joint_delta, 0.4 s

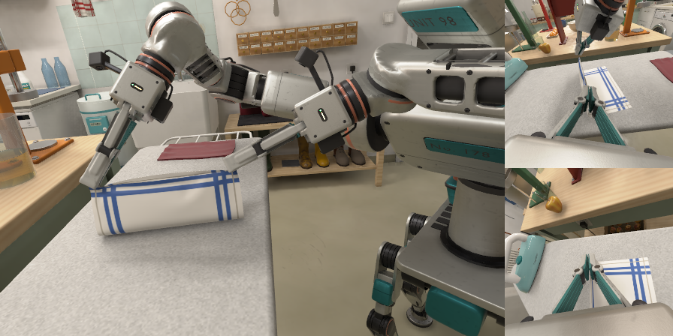R joints -24 127 93 92 -134 95 46, 840 -388 989, 69 -5 -72, -44 -82 -36, 2. L joints 155 1 -88 99 -146 65 36, 667 -247 986, 63 -66 -41, -77 -56 -30, 2. Torso joints 46. Camera 958 119 1176, -61 -69 -40, -72 69 -10

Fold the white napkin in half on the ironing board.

R458365551574576422560501 L507450475497464448468504
